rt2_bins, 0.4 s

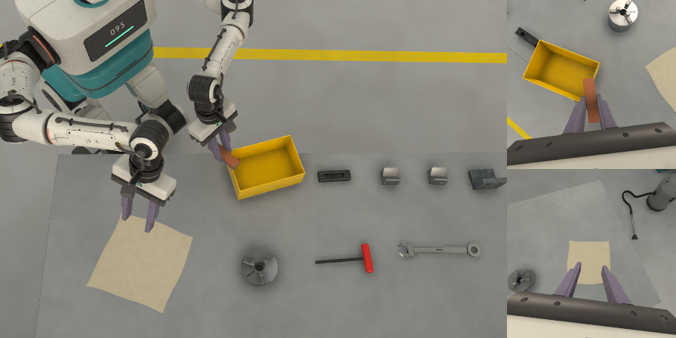R 575 -316 245, 11 -38 -92, -96 -26 0, 50. L 559 -14 124, 27 0 -96, 2 -100 0, 25. Camera 914 -422 1306, -20 34 -92, 73 67 8

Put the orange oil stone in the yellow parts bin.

0 128 128 128 128 128 128 156 166 159 125 127 129 184 254
